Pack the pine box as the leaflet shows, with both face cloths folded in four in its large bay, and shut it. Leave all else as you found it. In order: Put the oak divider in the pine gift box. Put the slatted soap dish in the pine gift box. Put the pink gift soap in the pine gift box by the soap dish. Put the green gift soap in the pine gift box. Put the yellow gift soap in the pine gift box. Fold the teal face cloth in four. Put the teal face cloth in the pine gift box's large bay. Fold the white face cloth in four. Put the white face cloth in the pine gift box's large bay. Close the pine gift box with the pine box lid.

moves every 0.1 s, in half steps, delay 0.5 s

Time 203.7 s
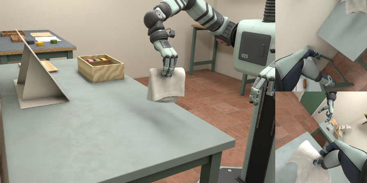C519 R529562472500600499545499411005t512525605i518542606m503543606r489539602e554500554 L591564420501600500590499545076t512505604i520416605m505417605r491466556e646467469

hold
hold
hold
hold
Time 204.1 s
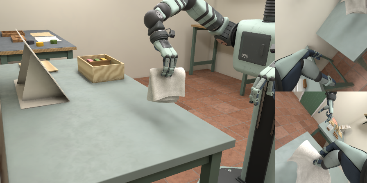C519 R529562472500600499545499411005t512525605i518542606m503543606r489539602e554500554 L591564420501600500590499545076t512505604i520416605m505417605r492466556e646467469

hold
hold
hold
hold
B500498500
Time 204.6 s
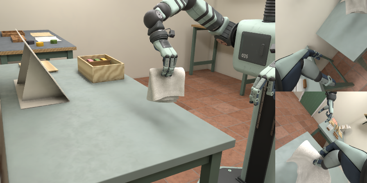C519 R529562472500600499545499411005t512525605i518542606m503543606r489539602e554500554 L591564420501600500590499545076t512505604i520416605m505417605r492466556e646467469

B500492500
R502498504 B501484501
R501498508500500500500 B502474501
B503464501
B503455501
B503448501
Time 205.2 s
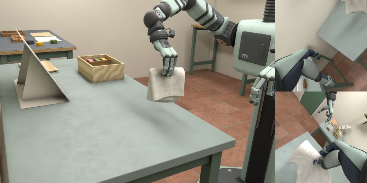C519 R529562472500600499545499411005t512525605i518542606m503543606r489539602e554500554 L591564420501600500590499545076t512505604i520416605m505417605r492466556e646467469

B503442501
B504436501
B504432502
B504429502
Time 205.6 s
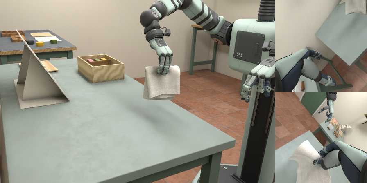C519 R525562480500600500545500411005t512525605i518542606m503543606r489539602e549500563 L586564428500600500589499545076t512505604i520416605m505417605r492466556e641467478

B504429502
B505429502
B505430502
B504432501
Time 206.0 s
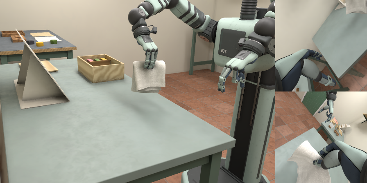C519 R515562497500600500546500411005t512525605i518542606m503543606r489539602e538500582 L576564446501600500589499545076t512505604i520416605m505417605r492466556e629467498

B504435501
B504441501
B503447502
B503453501
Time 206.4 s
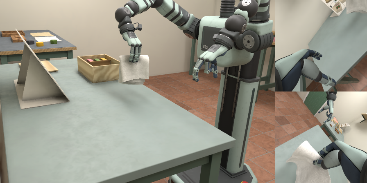C519 R498562526500600500546499411005t512525605i518542606m503543606r489539602e522500608 L560564475501600500589499546076t512505604i520416605m505417605r492466556e614467524

B502462501
B502471501
B501480501
B501490500
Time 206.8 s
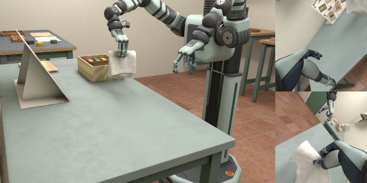C519 R484562549500600499547499411005t512525605i518542606m503543606r489539602e508500631 L546563498501600500589499546076t512505604i520416605m505417605r492466556e601467547

hold
hold
hold
hold
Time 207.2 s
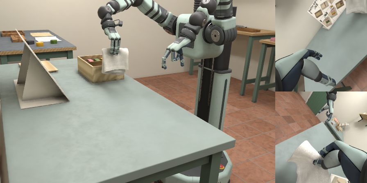C519 R475562563501600499547499412005t512525605i518542606m503543606r489539602e500500645 L538563513501600500589499546076t512505604i520416605m505417605r492466556e592467562

hold
hold
hold
hold
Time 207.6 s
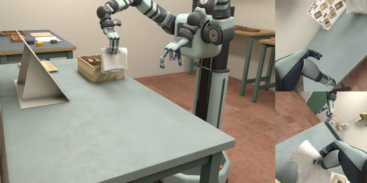C519 R475562564500600500547499412005t512525605i518542606m503543606r489539602e498500647 L537564514501600500589499546076t512505604i520416605m505417605r492466556e591467564

hold
hold
hold
hold
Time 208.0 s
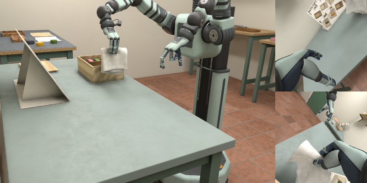C519 R474562564500600500547499412005t512525605i518542606m503543606r489539602e498500647 L537564514501600500589499546076t512505604i520416605m505417605r491466556e591467564

hold
hold
hold
hold
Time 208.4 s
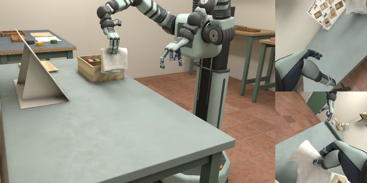C519 R475562564500600500547500412005t512525605i518542606m503543606r489539602e498500647 L537564514501600500589499546076t512505604i520416605m505417605r492466556e591467564

hold
R501498506
R499500510
R495500512
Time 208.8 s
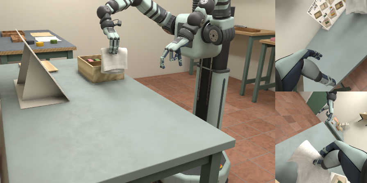C519 R475562564500600500547499412005t512525605i518542606m503543606r489539602e498500647 L537564514501600500589499546076t512505604i520416605m505417605r492466556e591467564

R493500517
R494502519500498500500
R494504523
R492504525500498500500
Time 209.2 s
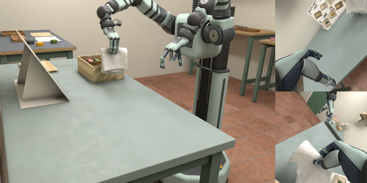C519 R475562564500600500547500412005t512525605i518542606m503543606r489539602e498500647 L537564514501600500589499546076t512505604i520416605m505417605r492466556e591467564

R486504527500498502500
R486506529
R487508531500498500500
R485508531500498500500
